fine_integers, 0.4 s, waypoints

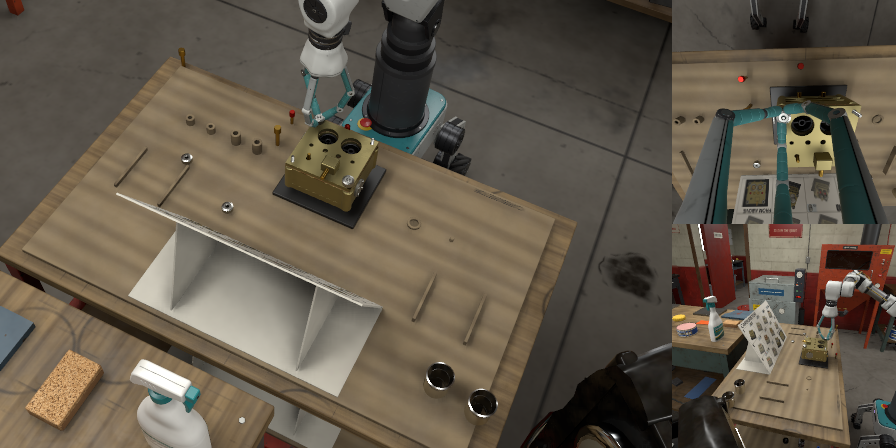R 558 51 124, -1 0 -100, 44 90 0, 10, tips 0 -10 198, 9 1 197, -14 4 199. Base. Camera 1451 535 1250, -51 -24 -83, -51 86 7
55766,5135,12396,-7144,-30520,-12,971,0,-965,19785,918,53,19690,-1434,411,19926,0,0,0

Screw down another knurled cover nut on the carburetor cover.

56019,5164,12255,-11317,-29329,-12,831,0,615,19183,-1120,-580,18908,1131,-640,18855,-50,-2,3
